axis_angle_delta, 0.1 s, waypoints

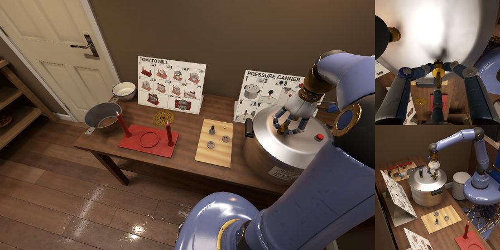R 458 -114 268, -1 0 -100, -87 49 1, 22, tips 0 -16 147, 17 10 146, -17 10 146. Base. Camera 15 168 734, 62 14 -78, 22 -98 0

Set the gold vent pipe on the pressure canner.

position: 0.0 0.0 -0.2; gripper: 0.7; thumb: 0.0 0.8 -0.3; index: -1.2 -0.6 -0.6; middle: 1.2 -0.7 -0.6
base: 0.0 0.0 0.0
